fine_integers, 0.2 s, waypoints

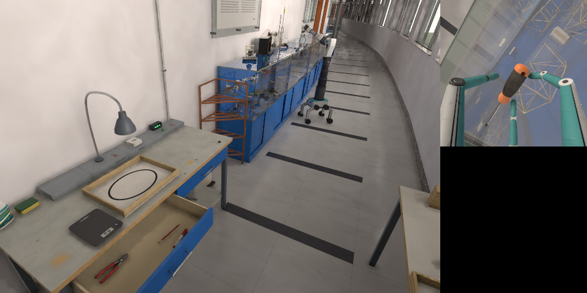R 164 -831 1212, -1 0 -100, 90 -43 -1, 78, tips 0 -45 199, 39 22 199, -40 23 199. Base. Camera 2048 4100 1778, -6 -87 -49, -100 7 1
16384,-83082,121182,-26534,-16721,56,7812,0,-4547,19942,3901,2234,19945,-3998,2266,19947,0,0,0

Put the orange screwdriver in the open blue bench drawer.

16392,-83115,121054,-26520,-16707,66,6618,0,-3779,19945,3502,2028,19932,-3416,1999,19946,-4,6,8
